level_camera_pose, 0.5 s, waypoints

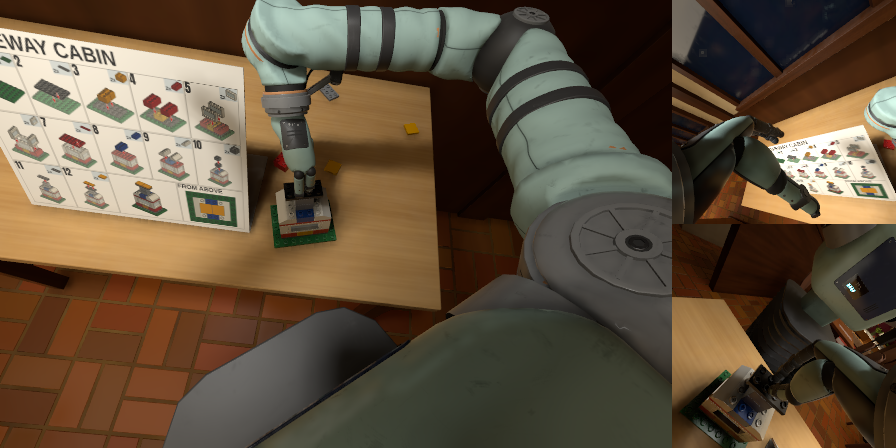R -9 411 255, 4 100 -4, 18 -4 -98, 3, tips 13 32 105, 18 47 106, 3 47 105. L -185 89 247, 0 100 0, 49 0 -87, 81, tips 13 10 103, 18 -89 104, 3 -90 105. Base. Head -30 55. Camera 1267, 10 91 41, 99 -11 0
R498603314504600496518496402003t500500500i500500500m500500500 L454522312500600500549500413081t500500500i500500500m500500500 B500500500 E500500

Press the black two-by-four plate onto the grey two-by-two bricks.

R499601316503600498515497401003t499501500i500501500m501502501 E501500
